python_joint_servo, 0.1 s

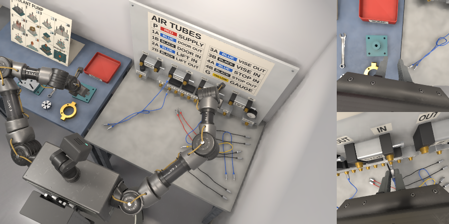R joints 116 35 -115 65 -70 10 -56, 713 -400 210, 41 -2 -91, -5 -100 0, 12. L joints 128 40 -110 127 -71 6 -15, 495 239 201, 34 -7 -94, -20 -98 0, 28. Torso joints 655. Base. Camera -132 -440 1692, 42 14 -90, 40 -92 5
right.servo_j([2.022, 0.614, -2.003, 1.130, -1.213, 0.177, -0.981])
right.gripper.move(0.012)
left.servo_j([2.226, 0.691, -1.919, 2.220, -1.244, 0.103, -0.255])
left.gripper.move(0.028)
torso.move(0.655)
base.move(0.000, 0.000, 0.000)

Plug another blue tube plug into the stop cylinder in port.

right.servo_j([2.019, 0.607, -2.006, 1.113, -1.211, 0.184, -0.991])
right.gripper.move(0.000)
base.move(0.000, 0.000, 0.001)
